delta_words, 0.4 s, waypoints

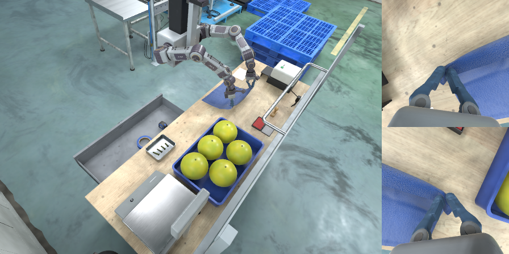R 371 1065 1058, 29 93 -24, -4 -24 -97, 3. L 542 1066 1259, 28 93 -25, -95 24 -18, 3. Base. Camera 2069, 6 79 62, 100 -7 0

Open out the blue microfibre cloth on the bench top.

R right 26 down 60 near 22 tipnear 2 cw 1 tipright 3 open 2 L right 26 down 60 near 23 tipnear 2 ccw 1 tipright 2 open 2 B500500500
